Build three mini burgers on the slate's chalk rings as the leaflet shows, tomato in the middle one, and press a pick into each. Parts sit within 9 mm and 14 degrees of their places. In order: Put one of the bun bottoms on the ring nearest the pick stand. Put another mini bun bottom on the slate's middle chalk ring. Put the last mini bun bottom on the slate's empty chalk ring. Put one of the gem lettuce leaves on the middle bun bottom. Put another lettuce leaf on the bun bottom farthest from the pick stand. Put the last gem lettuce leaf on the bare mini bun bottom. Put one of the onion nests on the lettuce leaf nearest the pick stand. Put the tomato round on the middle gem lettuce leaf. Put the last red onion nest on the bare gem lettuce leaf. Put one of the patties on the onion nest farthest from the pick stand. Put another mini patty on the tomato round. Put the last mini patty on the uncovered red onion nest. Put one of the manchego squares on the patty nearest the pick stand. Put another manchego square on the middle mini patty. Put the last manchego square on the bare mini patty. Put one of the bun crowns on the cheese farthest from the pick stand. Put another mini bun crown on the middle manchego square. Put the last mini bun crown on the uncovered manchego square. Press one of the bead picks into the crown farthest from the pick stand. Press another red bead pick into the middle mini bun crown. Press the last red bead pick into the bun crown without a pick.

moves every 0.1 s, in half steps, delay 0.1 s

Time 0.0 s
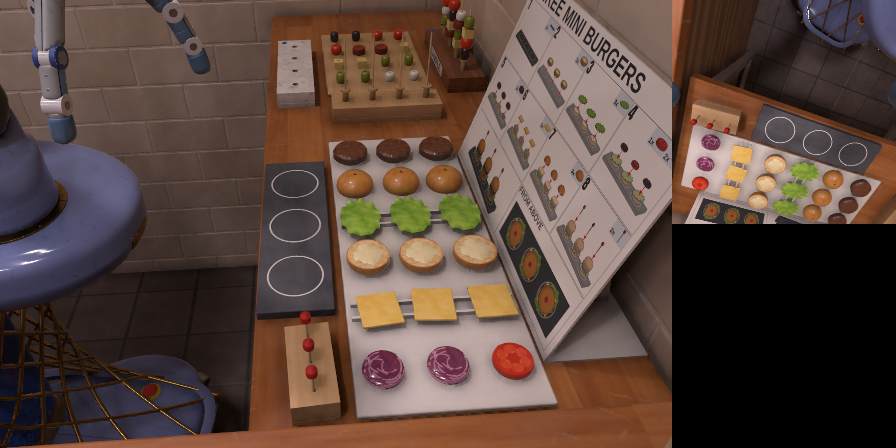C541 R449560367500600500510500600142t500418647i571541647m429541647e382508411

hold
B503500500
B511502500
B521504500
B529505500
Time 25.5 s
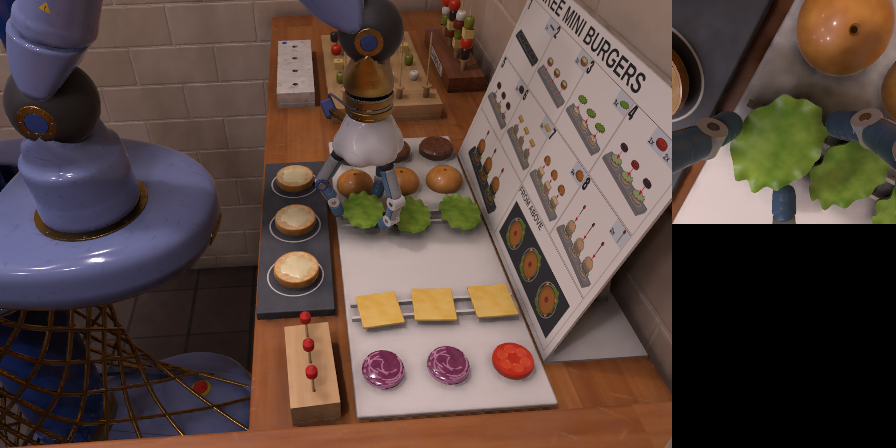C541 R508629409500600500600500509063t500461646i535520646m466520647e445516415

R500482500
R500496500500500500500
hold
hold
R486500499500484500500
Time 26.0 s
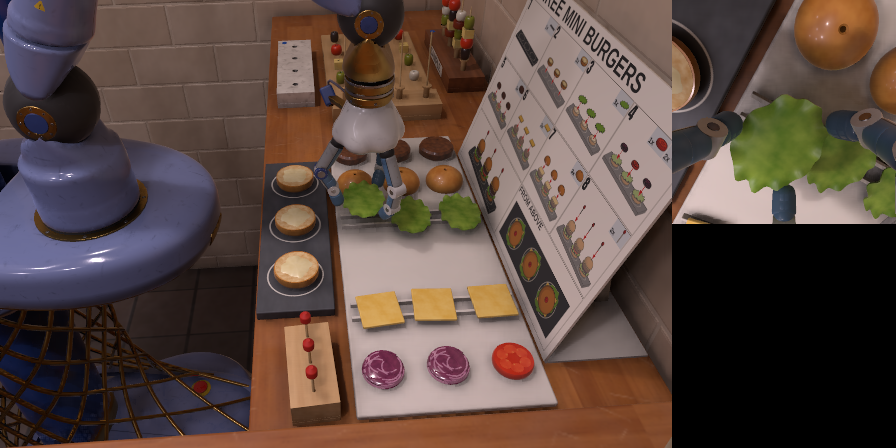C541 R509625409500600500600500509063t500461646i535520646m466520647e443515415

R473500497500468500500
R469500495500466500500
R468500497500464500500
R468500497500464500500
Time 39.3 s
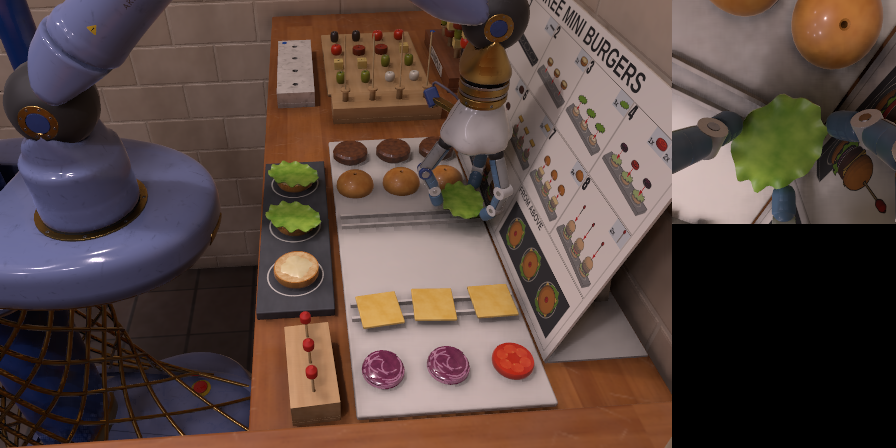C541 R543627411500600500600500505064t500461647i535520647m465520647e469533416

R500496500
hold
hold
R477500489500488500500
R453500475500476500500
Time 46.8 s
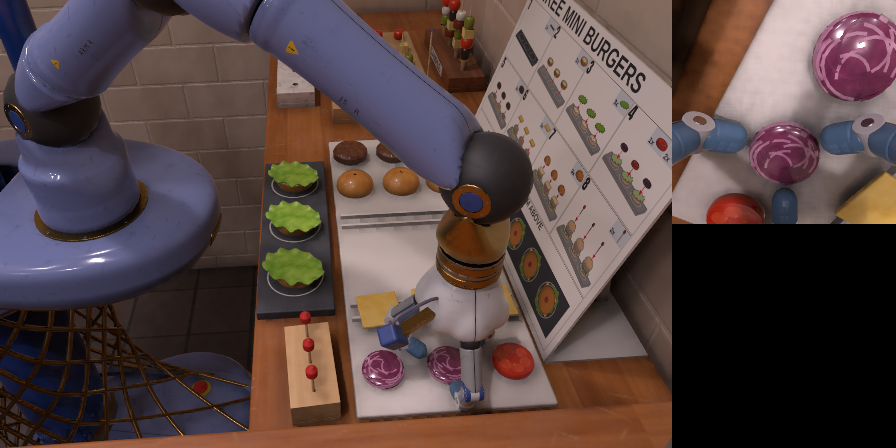C541 R529637346500600500489500599052t500466635i529517635m471517635e464539381

R499506501
Rt500500499
Ri501500501
Rt500504498i498498498m502498498
R500506500t500505499i496497499m505497499
Rm505498499
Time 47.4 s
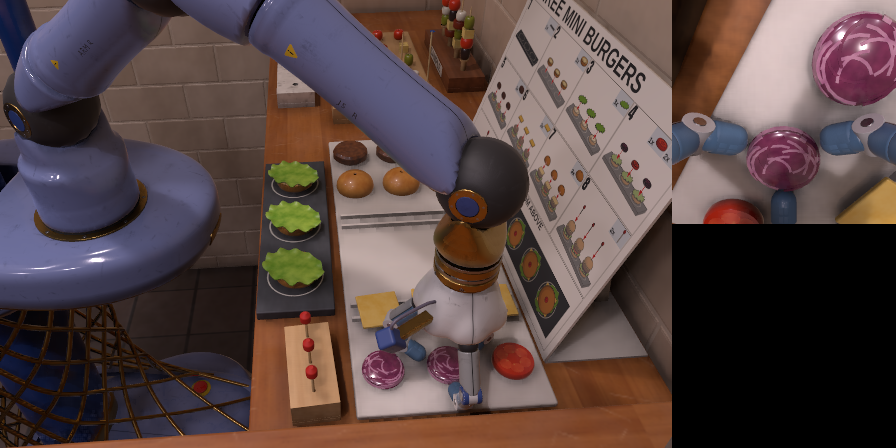C541 R529638347500600500489500599049t500468633i528516633m472516633e464540381

Ri495498500m505498500
Rt500499501i498499500m501500500
Ri497499499m503498499
Rt500501500i496498498m505497498
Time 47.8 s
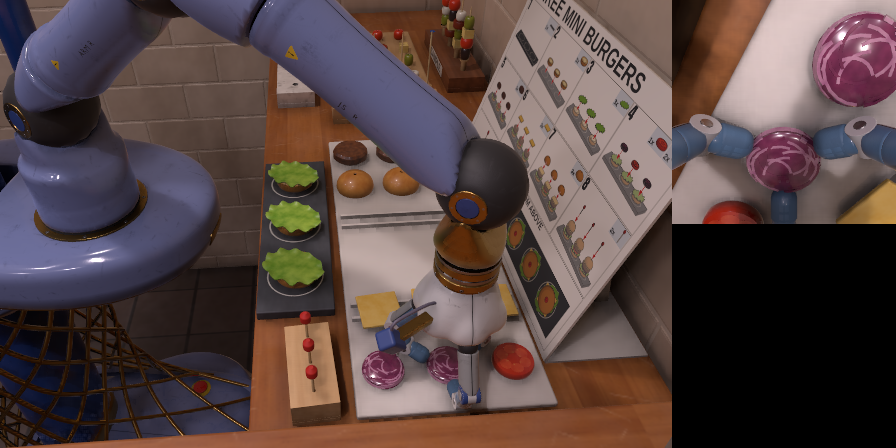C541 R529638347500600500489500599042t500470633i525514633m475514633e464540381

hold
Rt500504498i494497498m506497498
Rt500503498
hold
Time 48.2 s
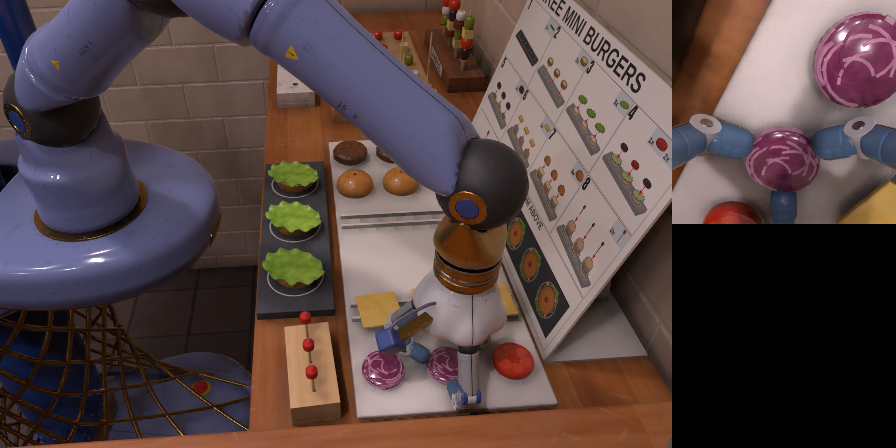C541 R529638346500600500489500599041t500471632i524513632m476513632e464540381

R500494500
R500486500
R500476500
R500468500
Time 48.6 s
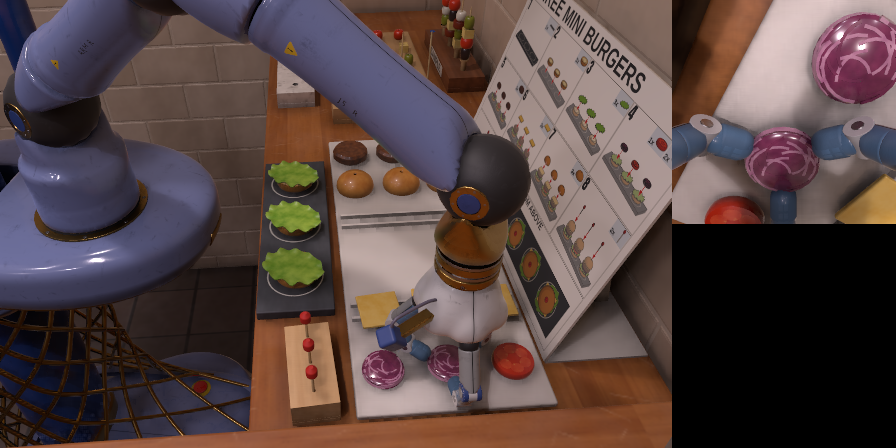C541 R529635346500600500489500599041t500471632i524513632m476513633e463539381

R500462500
R500460500
R499474501
hold
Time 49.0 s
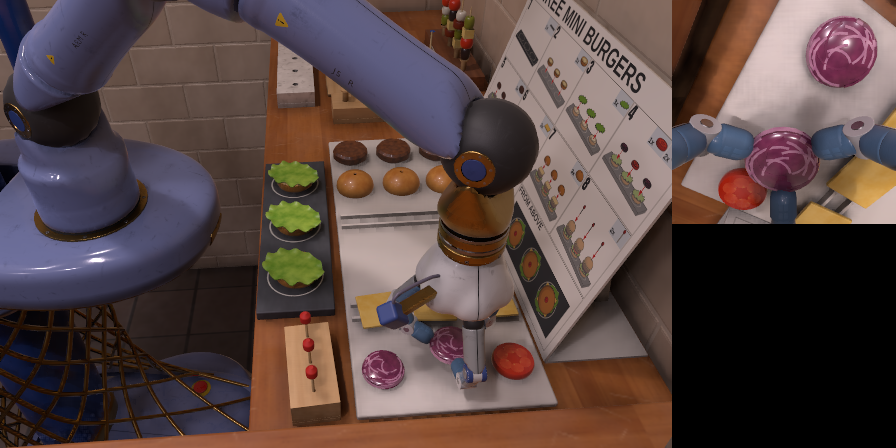C541 R529628346500600500489500599041t500471632i524513632m476513633e461536382

R500500500
hold
R497500503
R476500519
R453498537
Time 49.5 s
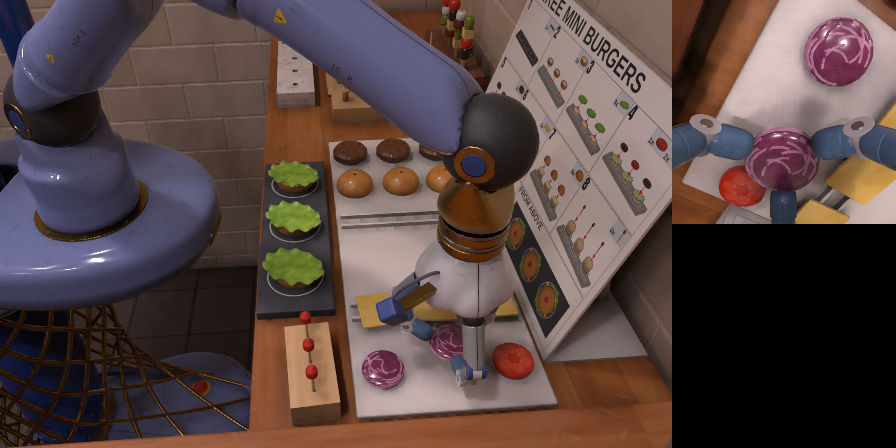C541 R529628347500600500489500599041t500471632i524513632m476513633e461536382

R432496553i495496498m505496498
R422498562
R416498568
R414498566
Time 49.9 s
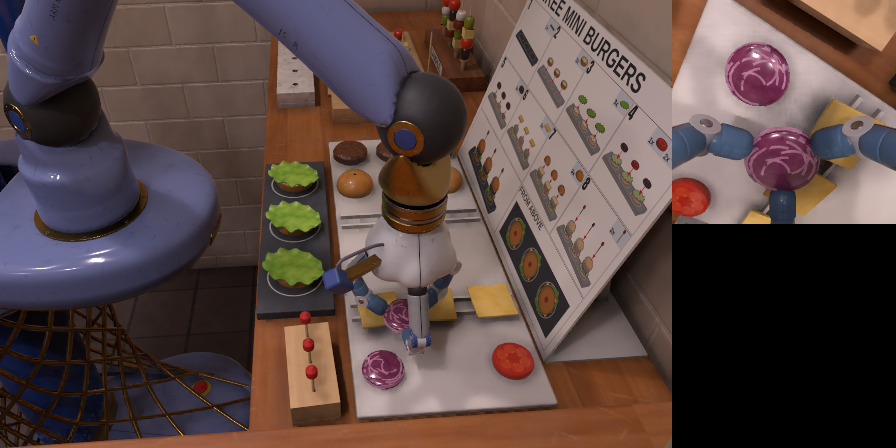C541 R515628358501600500489500599040t500470632i524513633m476513633e451525389

R414498566
R416498565501500501500
R420498564
R429500556
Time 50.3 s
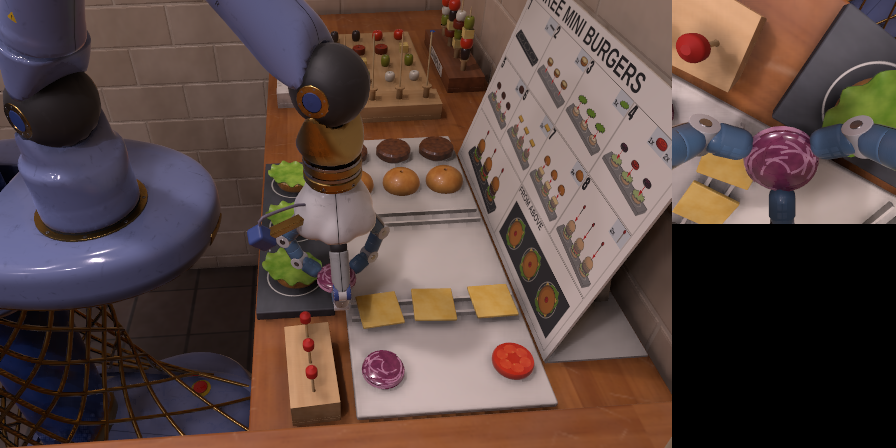C541 R496628372501600500489501599040t500470632i524512633m476512633e437514399

R453512537
R478522517
R494518505
hold
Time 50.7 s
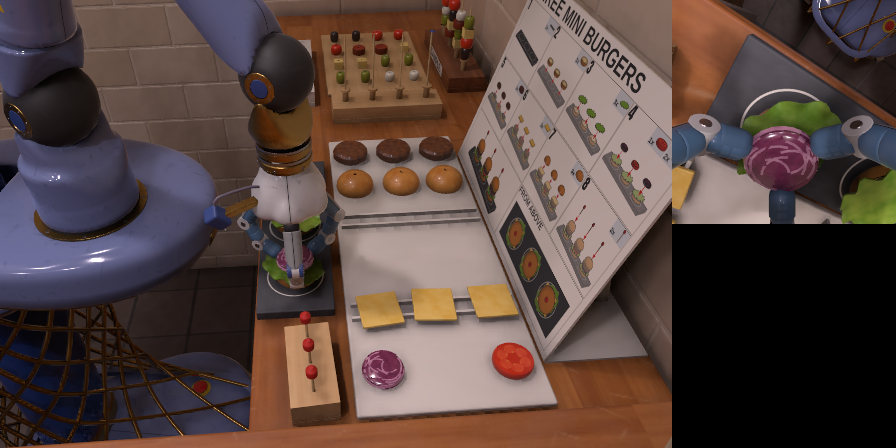C541 R485631381500600500489500599040t500470632i524512633m476512633e430512404

R499500501
hold
hold
R500498500t500502500i496498498m504498498
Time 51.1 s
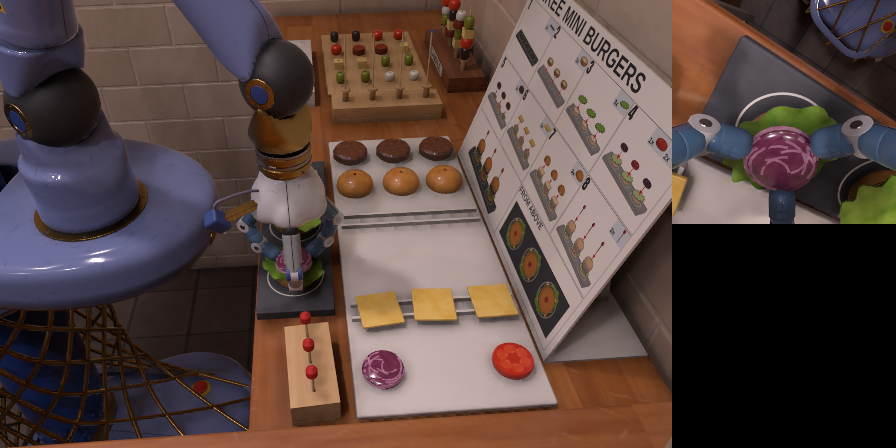C541 R485631381500600500489500599040t500470632i524512633m476512633e430512404

Rt500501500i499499500m501499500
R501496499t500499500i501500500m499500500
R501492499i501501500m499501500
R503478497500498500500t500498500i502501500m498501500
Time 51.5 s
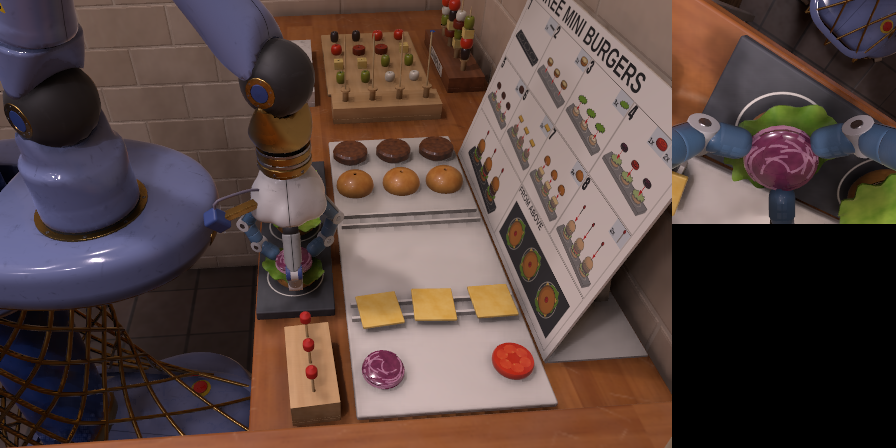C541 R485630381500600500489500599042t500469633i525513633m475513633e430511404

R509466495500496500500t500498501i502501500m498501500
R535472482500490500500t500497502i503502501m497502501
R564486467500484500500t500498501i503503502m497503502
R580498458500484500500
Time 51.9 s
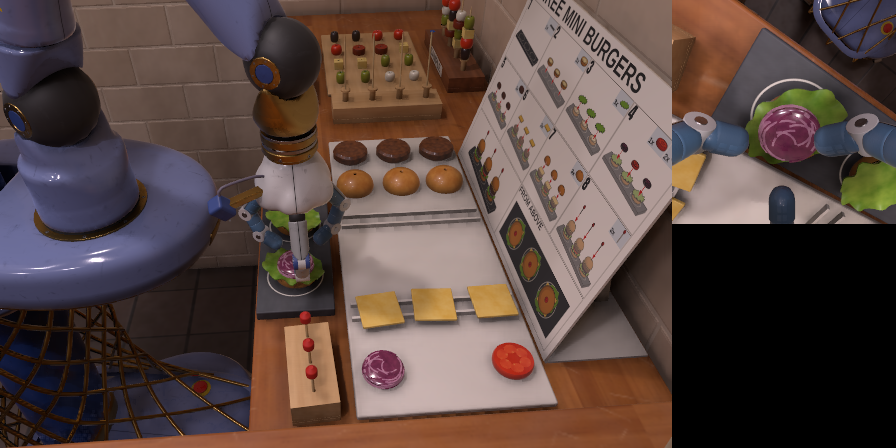C541 R488625379500600500485500599047t500467634i527514633m473514633e430511404

R583502455500482500500t500501500
R583504455499482499500t500501500
R585506454499482499500
R585506454499482499500t500499501
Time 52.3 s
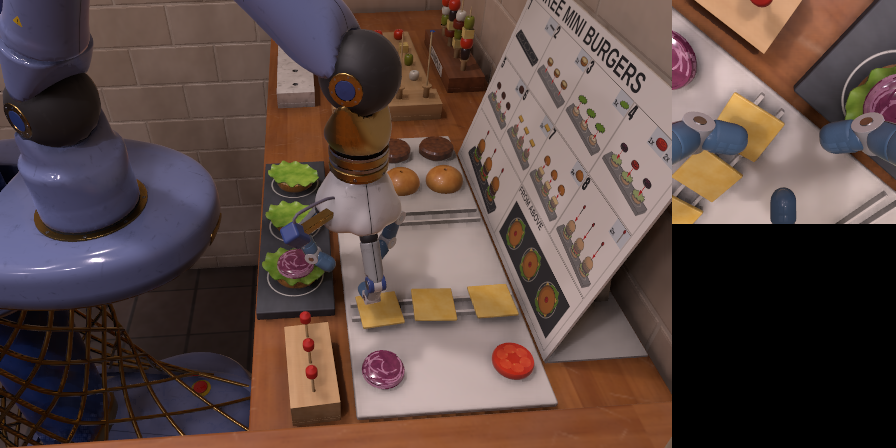C541 R507625370499600500472499596051t500467634i529516635m471516635e443518395

R585506454499482499500t500499501
R586504455500482497500e560554471
R583504455500482497500
R583506455499482499500
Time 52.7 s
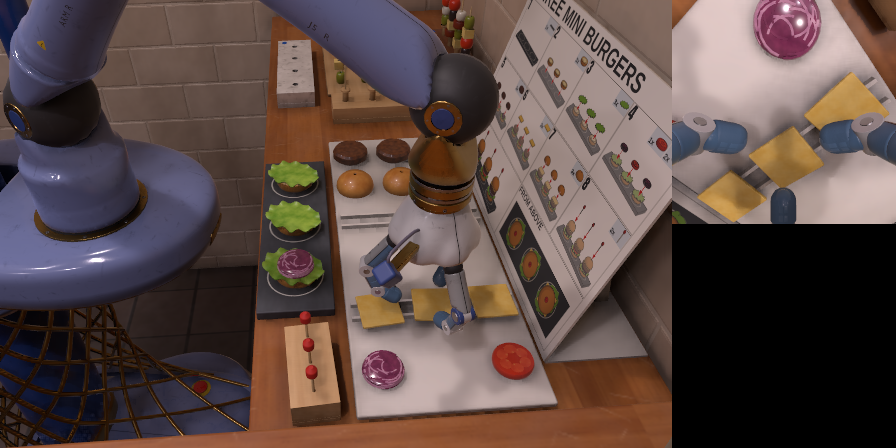C541 R526626359499600501459499591051t500466635i529516635m471516635e457530387

R582506456497482497500
R571504463497484497500
R555504472499488499500
R533502483
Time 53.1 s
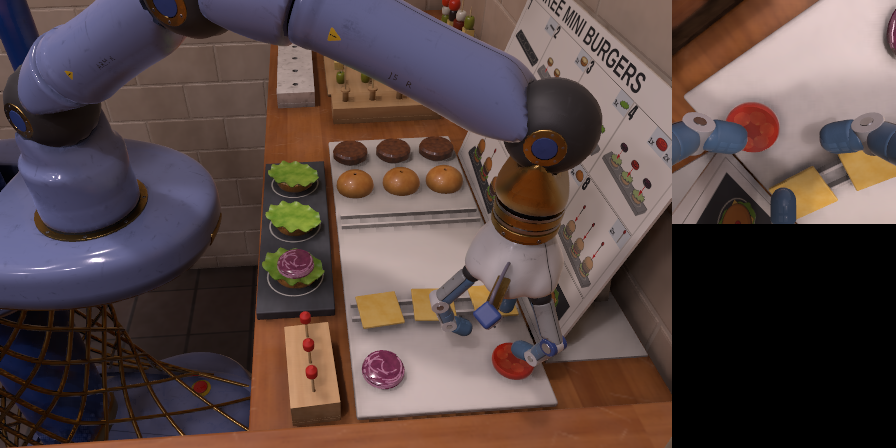C541 R544627349499600500446499584052t500466635i529516635m471516635e472551380

hold
hold
R500500500
R500506500
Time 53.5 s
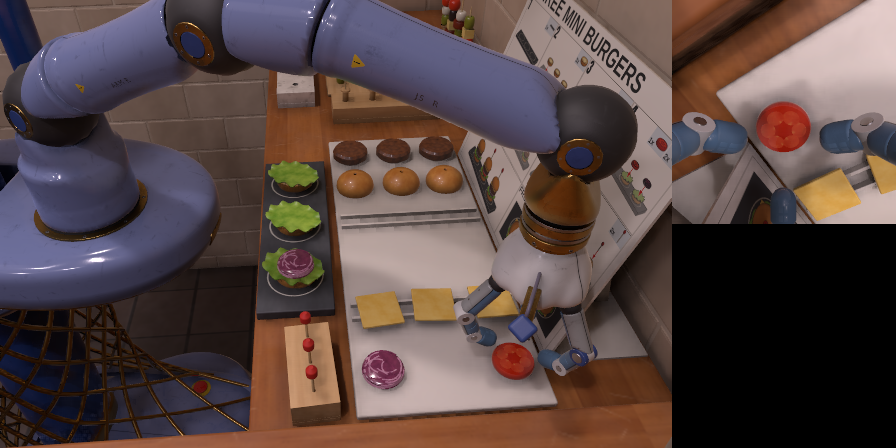C541 R547627348500600500445500583052t500466635i529516635m471516635e473553380

R500530500
R500554500
R500550500
R500532500
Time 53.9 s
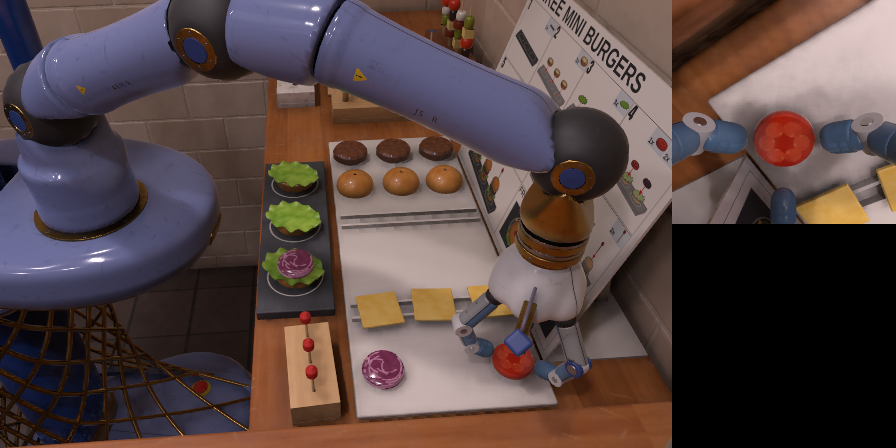C541 R547635348499600500445499583052t500466635i529516635m471516635e474555379

R500514500
hold
hold
Rt500505498i495498498m504498498
hold
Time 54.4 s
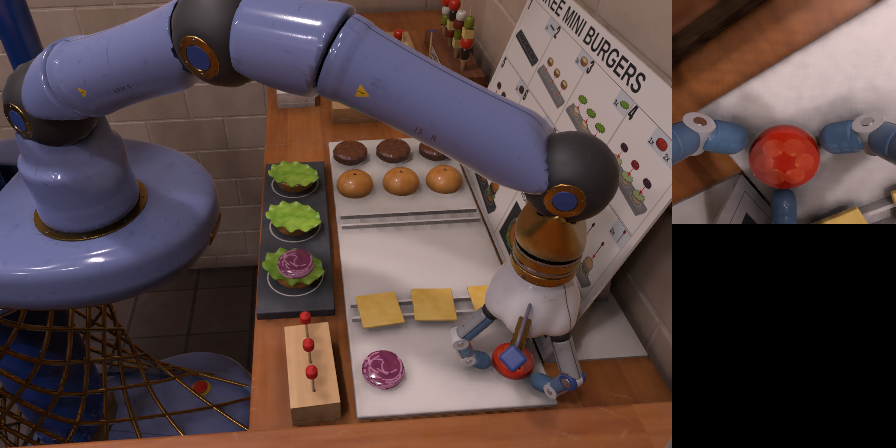C541 R547637348500600500445500583051t500466635i529517634m471516635e474555379

hold
Ri496498500m504498500
Rt500501500i496497500m504498500
Rt500498501i500499500m504498500
Ri498499499m502499499
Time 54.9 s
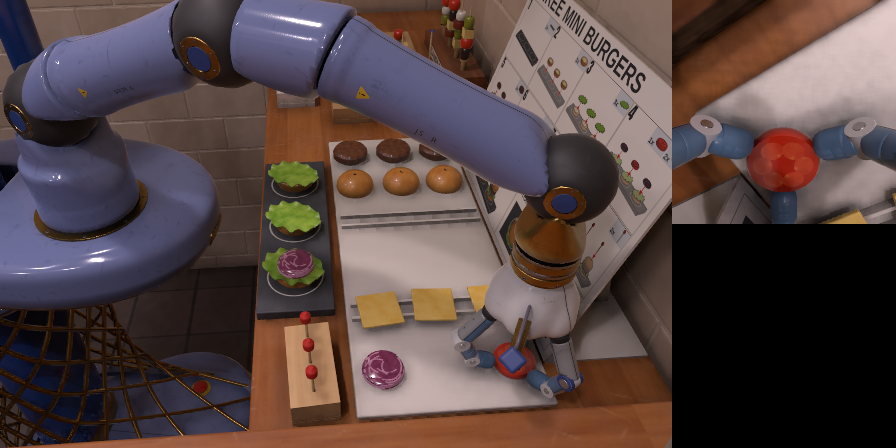C541 R547638348500600500445500583041t500470633i524514633m476514633e474556379

Rt500501499i495498497m504498497
R499498499m503498498
R499490499t500504498i494497498m505497498
R500480500
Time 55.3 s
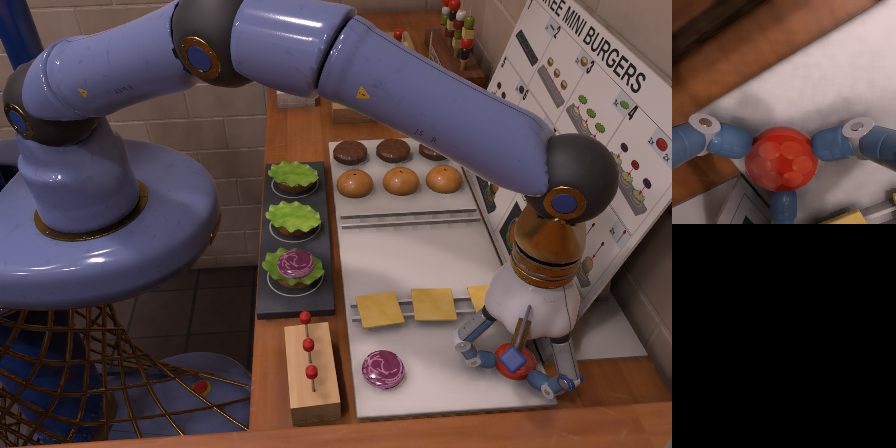C541 R547638348500600500445500583040t500470633i523513632m477513632e474555379

R500472500
R500464500
R500458500i495497498
R500466500
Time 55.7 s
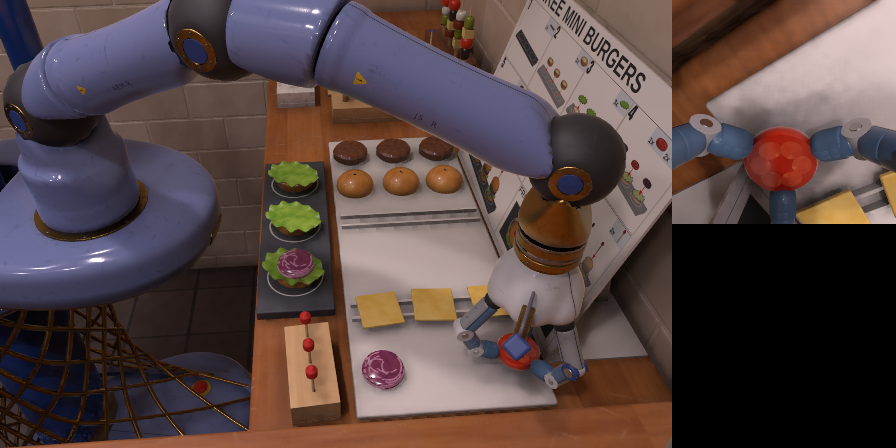C541 R547632348500600500445500583039t500470632i523513632m477513632e473554379

hold
hold
hold
R480498520
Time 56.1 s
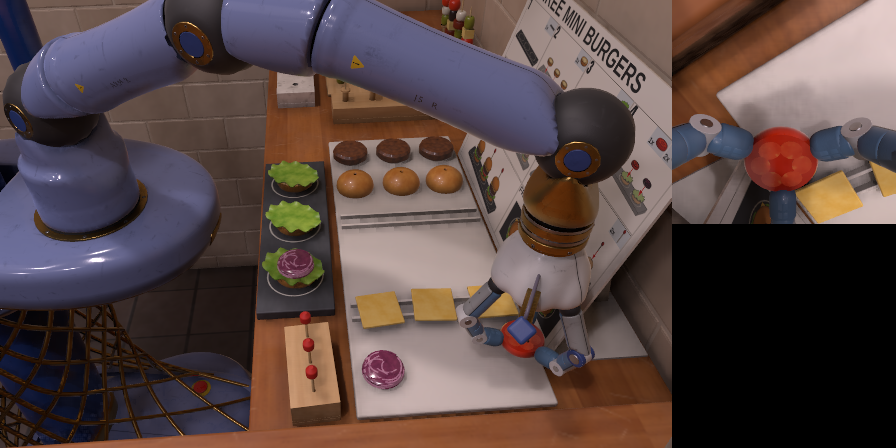C541 R547628348500600500445500583039t500470632i523513632m477513632e473553379

R457498542
R437496556
R427498563
R426498567
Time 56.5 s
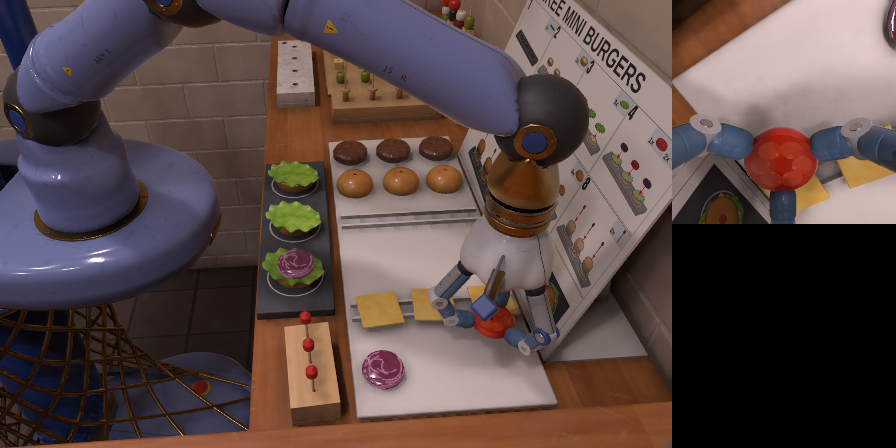C541 R539628356500600500445500583039t500470632i523513632m477513632e466540383

R424498568
R424498568
R424498568
R425498570
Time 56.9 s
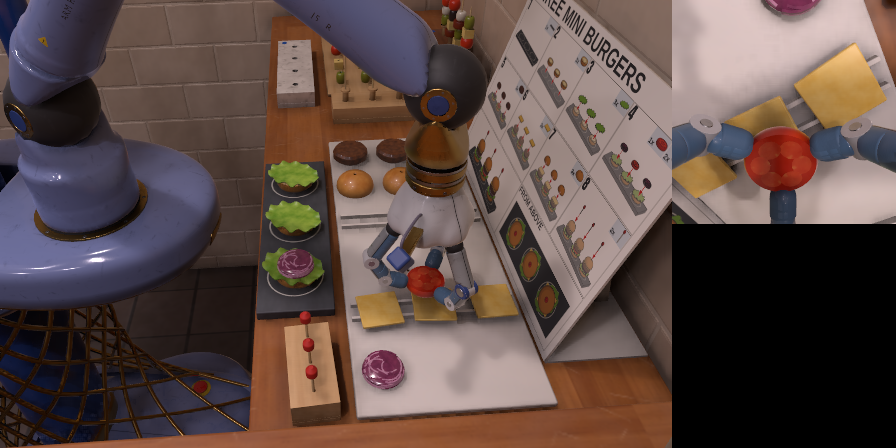C541 R522628371501600499445501583039t500470632i523513632m477513632e453525392

R425498570
R425498570
R425498570
R424498571
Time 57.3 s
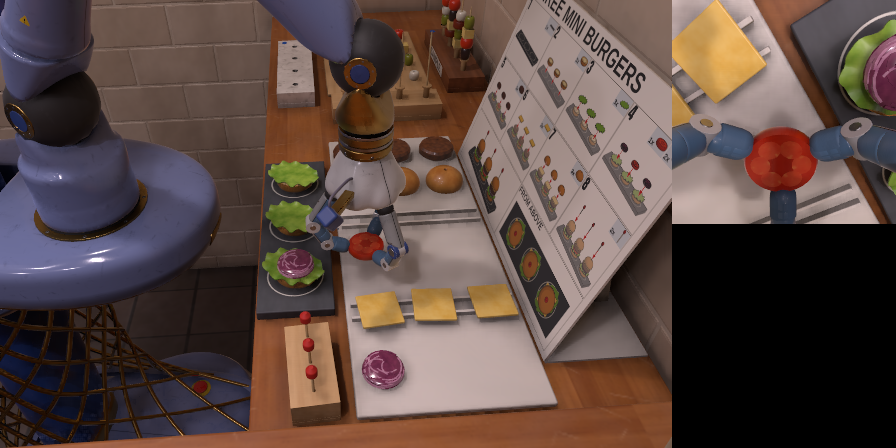C541 R505627386501600499445501583039t500470632i523513632m477513632e441516400

R425498570
R431500564i495496498m505497498
R440502556
R460512536
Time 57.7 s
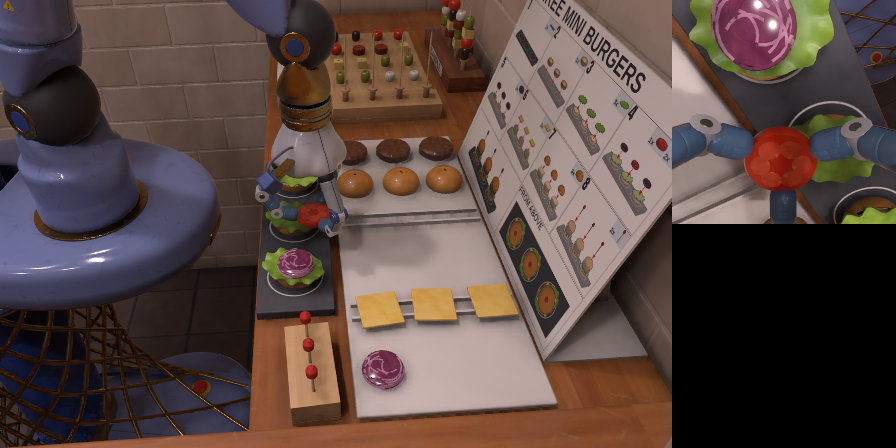C541 R488627401501600499445501583039t500470632i523513632m477513632e428510409

R482522516
R497518505
R500506503
hold
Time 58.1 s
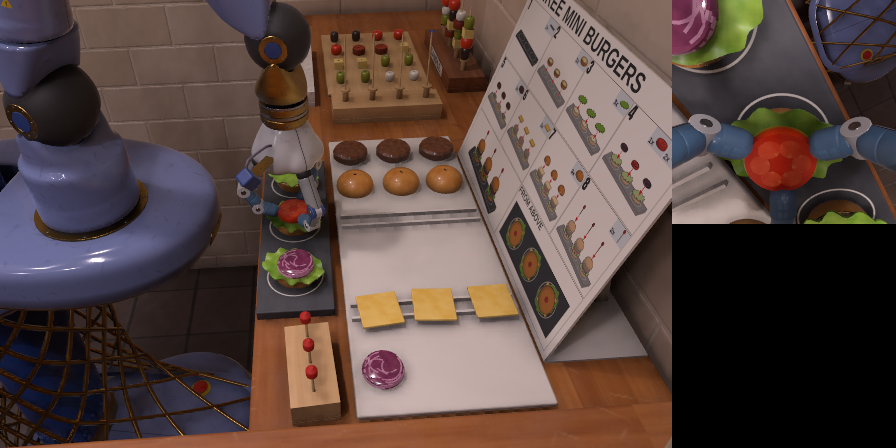C541 R483631406500600500445500583039t500470632i523512633m477513632e426510411

R500500500501500499500
hold
Rm504496498
R500498500t500503499i496497498m503497499
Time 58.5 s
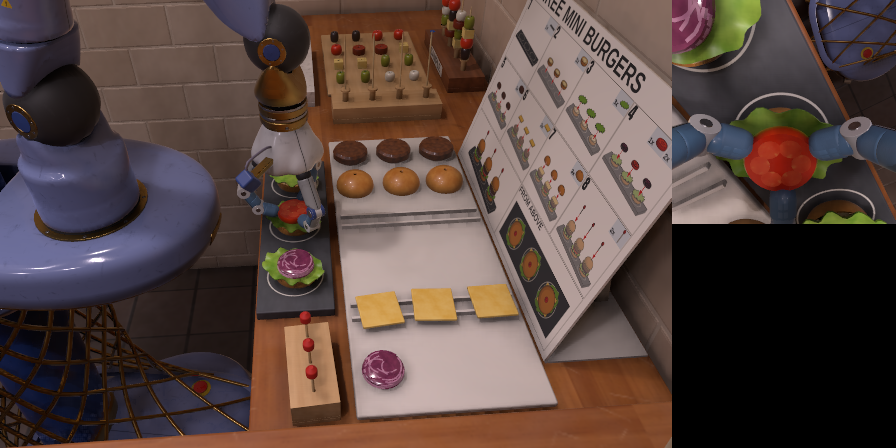C541 R483631406500600500445500583039t500470632i523512633m477513632e426510411

Rt500501500i499499500m501499500
R500496500t500499500i501500500m500501500
Rt500499500i501501500m499501500
R501494499t500498499i502501499m499501499
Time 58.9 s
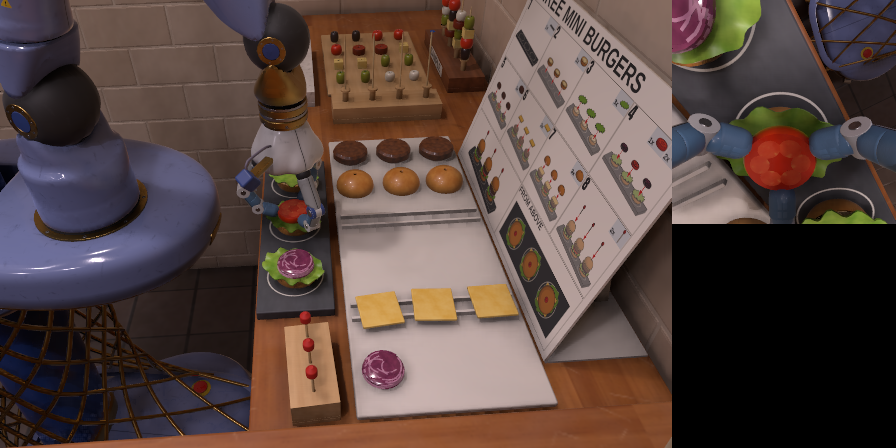C541 R483631406500600500445500583040t500469633i524513633m476513633e426509411

R503476495500504500500t500498500m498501499
R507462483500510500500t500496503i505503502m495503502
R521472454500520500500t500498503
R537488424500530500500
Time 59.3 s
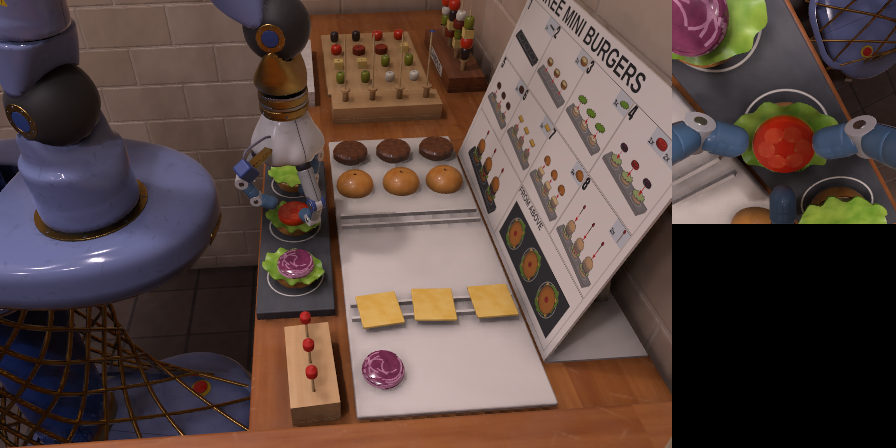C541 R484625403501600500449500586048t500466634i527515634m473515633e424509411

R542500409501536501500i501502501
R543504405499536501500t500501499m500501500
R543506405497536500500m500501500
R543506405499536499500
